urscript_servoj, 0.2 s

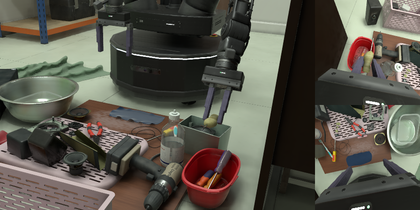R joints -32 41 -16 111 -14 37 32, 458 -51 286, 0 0 -100, 0 -100 0, 110. L joints 28 55 2 80 -2 7 -33, 684 399 198, 55 -2 -83, -3 -100 1, 30. Torso joints 12. Camera 1575 595 615, -85 -35 -39, -40 92 3
servoj([-0.5663, 0.7138, -0.2795, 1.9384, -0.2488, 0.6432, 0.5509]) # right
rq_move(0) # right
servoj([0.4896, 0.9602, 0.0326, 1.3915, -0.0390, 0.1272, -0.5772]) # left
rq_move(185) # left
set_torso([0.012])

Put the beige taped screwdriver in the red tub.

servoj([0.4550, 1.1312, -0.0232, 1.1795, -0.0141, 0.1461, -0.5273]) # left
rq_move(255) # left
